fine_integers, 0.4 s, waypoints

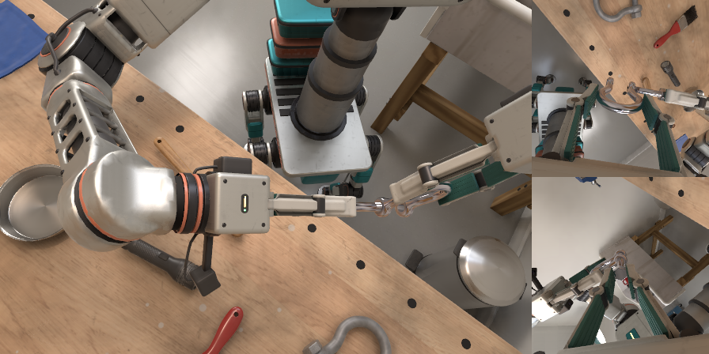R 541 -229 281, 0 94 -34, -33 -32 -89, 20. L 540 -110 303, 0 -34 -94, 0 -94 34, 72. Camera 673 -385 715, -38 15 -91, 14 98 11
54111,-22890,28112,-18996,3181,2262,2035,54003,-11023,30254,27940,12,-29,7238

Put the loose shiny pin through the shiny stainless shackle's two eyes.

54135,-20853,27384,-18928,3094,2345,0,53988,-11023,30330,27934,13,-27,6239
